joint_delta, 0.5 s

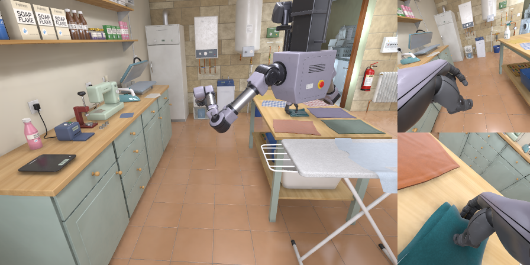R joints 8 47 92 69 -90 -59, 422 -482 841, -15 -18 -97, 44 87 -23, 43, tips 16 17 125, 23 75 126, 5 74 125, -13 75 122, -34 76 110. L joints 7 46 118 63 -63 18, 520 321 1002, 11 -45 -89, -96 17 -21, 20, tips 15 -22 124, 23 -71 125, 5 -44 75, -11 -40 66, -27 -38 60. Torso joints 454. Base. Camera -846 1063 1459, 83 -40 -39, -45 -89 -4

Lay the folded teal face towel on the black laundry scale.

R508483504444465508483t499509500i499490500m500490500r500490500l502492500 L499501501500500501499t500500499i500501499m500499500r500499500l500500500 B500500500
